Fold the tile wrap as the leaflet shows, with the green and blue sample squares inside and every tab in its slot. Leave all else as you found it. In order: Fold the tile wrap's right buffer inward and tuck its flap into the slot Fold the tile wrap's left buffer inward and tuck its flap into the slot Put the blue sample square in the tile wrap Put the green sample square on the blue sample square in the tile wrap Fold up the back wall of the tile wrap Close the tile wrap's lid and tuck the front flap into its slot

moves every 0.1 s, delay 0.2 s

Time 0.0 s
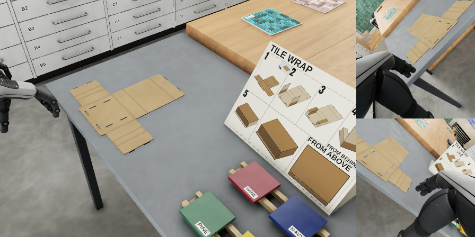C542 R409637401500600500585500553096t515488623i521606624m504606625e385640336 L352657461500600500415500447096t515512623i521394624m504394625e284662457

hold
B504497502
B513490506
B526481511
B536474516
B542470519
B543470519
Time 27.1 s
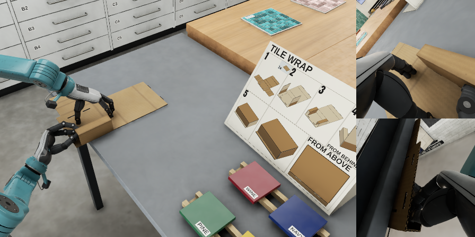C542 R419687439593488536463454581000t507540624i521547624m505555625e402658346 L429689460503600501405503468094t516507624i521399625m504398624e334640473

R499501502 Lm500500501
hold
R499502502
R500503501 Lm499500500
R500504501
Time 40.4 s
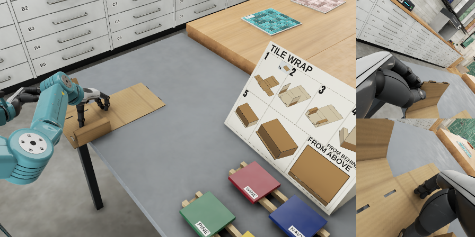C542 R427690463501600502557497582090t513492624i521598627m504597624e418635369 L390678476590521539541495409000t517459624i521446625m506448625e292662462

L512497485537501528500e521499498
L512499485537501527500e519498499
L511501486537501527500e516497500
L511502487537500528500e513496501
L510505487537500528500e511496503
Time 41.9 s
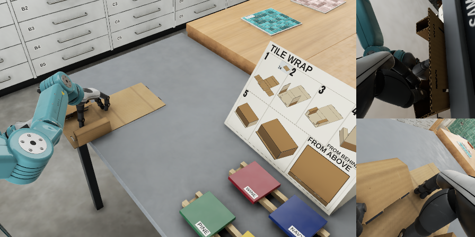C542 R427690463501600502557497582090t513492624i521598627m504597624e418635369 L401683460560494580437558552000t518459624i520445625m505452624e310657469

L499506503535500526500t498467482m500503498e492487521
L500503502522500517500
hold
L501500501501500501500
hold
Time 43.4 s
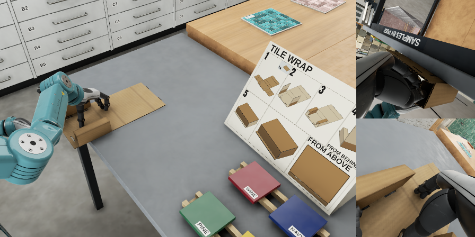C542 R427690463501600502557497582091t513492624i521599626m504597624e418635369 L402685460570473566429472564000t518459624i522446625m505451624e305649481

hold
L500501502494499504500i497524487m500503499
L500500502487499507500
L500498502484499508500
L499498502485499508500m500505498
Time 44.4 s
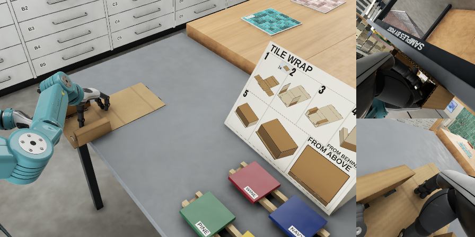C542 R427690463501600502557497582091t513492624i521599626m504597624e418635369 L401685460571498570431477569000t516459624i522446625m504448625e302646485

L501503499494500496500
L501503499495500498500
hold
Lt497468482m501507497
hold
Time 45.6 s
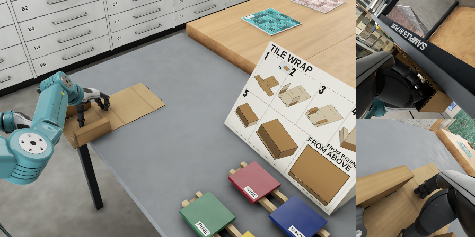C542 R427690463501600502557497582091t513492624i521599626m504597624e418635369 L402686460571500571430484570000t515459624i522446625m504448625e302646484

L500507500
L500507500
hold
hold
L500502500t499483493i498512495m500504499
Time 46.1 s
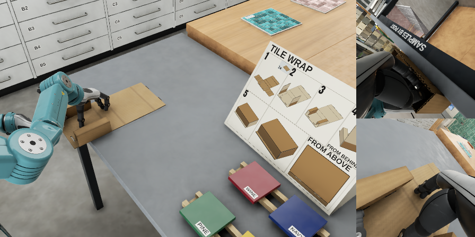C542 R427690463501600502557497582091t513492624i521599626m504597624e418635369 L402687459571499570430485570000t513459623i522447625m504447625e303647483

L498498499t501500500i500500501m500501500
L491497494t500501500i501499500m500499500
L483496490t500501499i501499499m500499499
L479497488t499501500i500499499m500498499
L481497489t500503500i500497500m500496500
L490499493t500507500i500494500m500493500
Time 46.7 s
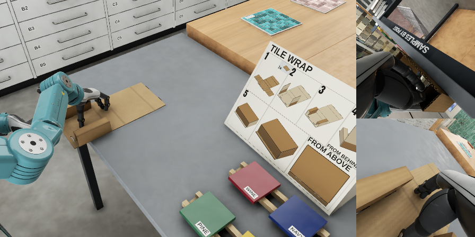C542 R427690463501600502557497582091t513492624i521599626m504597624e418635369 L397686456571501571430484570000t514461623i522445625m504446625e300647484

L497500498t501506500i500495500
hold
L501501501t501502501
hold
hold
L501501501
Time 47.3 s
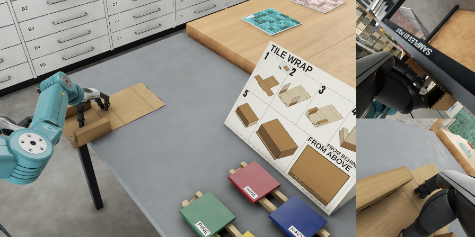C542 R427690463501600502557497582091t513492624i521599626m504597624e418635369 L393685454571500571430484570014t515468624i522439625m504439625e297648483

hold
L501501501
hold
L501501501
hold
R500500497t502499500i500503499m500505501e503496499 L502495504494499496500t500506500i499494500m500494500
R500481497t502494498i501509496m500511499e509489499 L504486510482498489500t500511500i499488500m500488500
R502463498t501488495i501514494m500514497 L505480516473498485500t500516500i500484501m500484501
R503454496t500488494i500514494m500512496 L505479519470498484500t500517500i500483501m500483501e493492508
R512462485500502500500i500511494 L507481521470497485500t500518500i500483500m500483500e496493507
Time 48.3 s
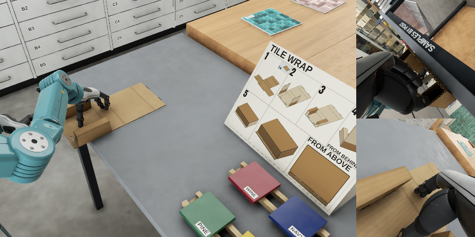C542 R427687463501600501557499582096t515491624i521600626m504603625e420633369 L394683456570504571429497570025t515473625i521433625m504433625e296647484

R529479467499505500500i500507495 L510484523469497486500t500518500i500483500m500483500e498495505
R541492455499506501500t501499499i500505496m500501499 L512488525468497487500t500518500i500483500m500483500e498495504
R544498451500506501500t500499500 L512489527468497487500t501517498i500483498m500483499e499495504
R542501450500506500500 L513492529467497488500t501517495i500485495m500483496
R540503450499506500500 L514495531466497490500t500517493i500484492m501483493
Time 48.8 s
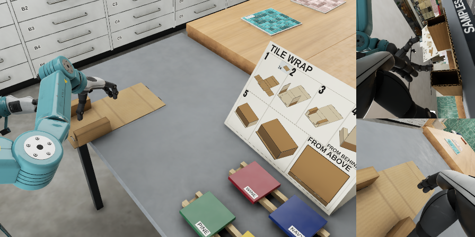C542 R437671450501600501562499579096t515479618i521613620m504615621e429627357 L398675467570526566432552551082t515501625i521404626m504405626e293644487

R540503450499507500500 L515497531466498491500t500517491i500483490m501486492
R540502450500507500500 L516498532465497491500t497517488i500483488m500484488
R540501450500506501500e504488458 L516500532464497491500t499513489i500484488
R541500450500506501500e502486461 L517501532464497492500t500508492i500489489m500490492
R542500450499507500500e499487464 L518502533464497493500i500494494
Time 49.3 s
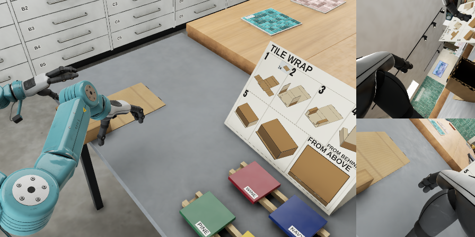C542 R459672423501600501571499571096t515479618i521615619m504615620e433625333 L406673483574549546443582504096t515528614i521380618m504380616e294642489

R543501450499507500500e498488468 L519503533464497493500i500498497
R543501450500506500500e497488471 L520504532463497493500
R542502449500506500500 L520504530462496493500
R541502449500506500500 L519504529461495494500
R542502451500507500500 L518505527461495494500
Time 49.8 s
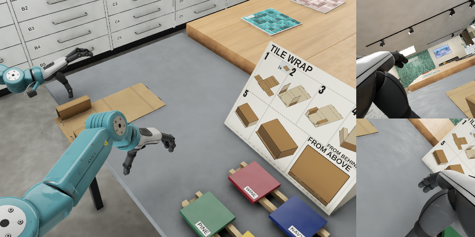C542 R481672396500600501578499562096t515479618i521615619m504615620e433618314 L417674499579559512455572447096t515536607i521370607m504370608e299641489

R543501452500507500500 L518504524462495494500
R542501451499506500500 L519504520462494494500
R541500450499506500500 L515501513471495495500
R541501451500507499500 L507500506486498498500
R532501463500505499500
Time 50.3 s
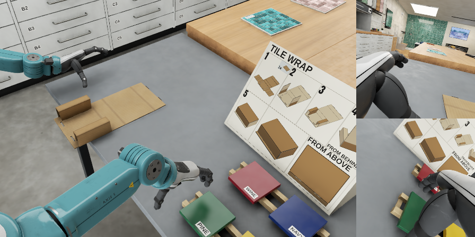C542 R503673369500600500585500553096t515479618i521615619m504615620e431614307 L427676511586547480467521408096t515536607i521370607m504370608e309640488

R515501482
hold
hold
hold
R500501500500501500500
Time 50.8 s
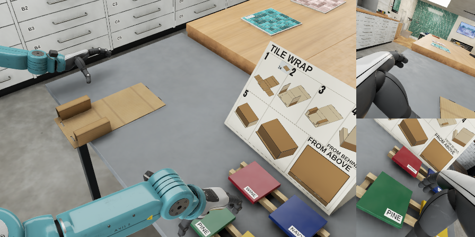C542 R516673354500600501588500547096t515479618i521615619m504615620e432614308 L429676512587543476469510405096t515536607i521370607m504370608e312639488

hold
L499500499
hold
hold
hold
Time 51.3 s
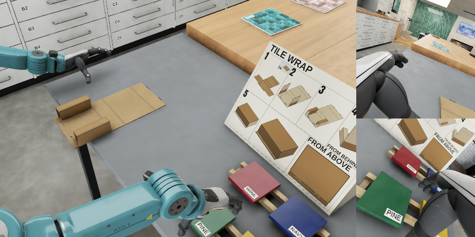C542 R516673354500600500589500546096t515479618i521615619m504615620e432614308 L429676512587543476469510406096t515536607i521370607m504370608e312639488

B501497501
B505489505
B511478510
B516467515
B521458519
L501500499 B525451521
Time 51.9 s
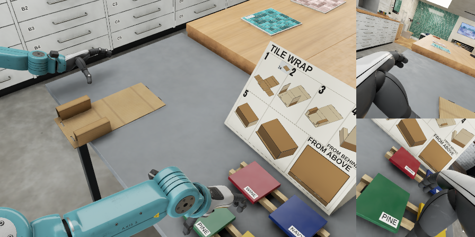C542 R520672355501600500588499548096t515479618i521615619m504615620e438614308 L431676512588543477470510405096t515536607i521370607m504370608e314639486

R501500500 B527447523
B527446524
B526447524
B524451522
B521458519
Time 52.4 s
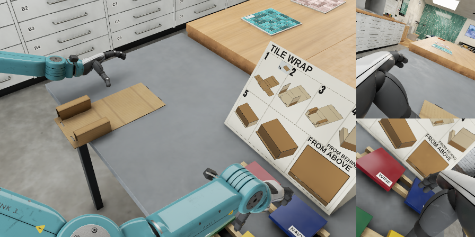C542 R546673358500600500584500554096t515479618i521615619m504615620e471614305 L446676508589543484477510403096t515536607i521370607m504370608e333639472

B517467515
B512477510
B506488506
hold
hold
